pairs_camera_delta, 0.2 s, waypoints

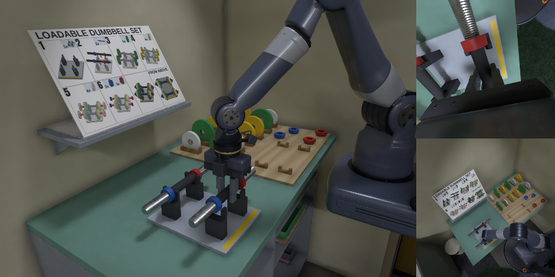R 50 149 759, 2 93 37, 83 19 -53, 25. Base. Camera 517, -3 -93 -37

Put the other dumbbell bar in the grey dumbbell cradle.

position x=-1 y=+2 z=+1 grip=-25 | base forward=+0 left=+0 turn_left=+0.0
